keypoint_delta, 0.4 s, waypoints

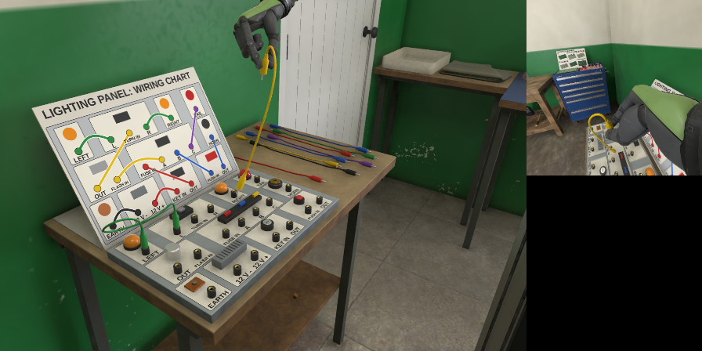R 1 170 782, 19 77 -61, -91 -9 -39, 1, tips 16 35 125, 16 56 126, 6 45 63, -10 43 56. Camera 1332, 0 47 88, 100 -1 0

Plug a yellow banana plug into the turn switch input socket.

R520525517522483489530486492t502515495i502486494m500500500r500500500
